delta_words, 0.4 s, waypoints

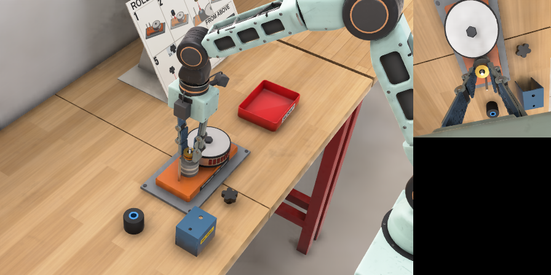R 22 926 969, 0 100 0, 83 0 -56, 28. Base. Camera 1890, 4 67 74, 100 -7 0

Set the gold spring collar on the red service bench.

R right 2 up 31 near 2 tipaway 0 close 27
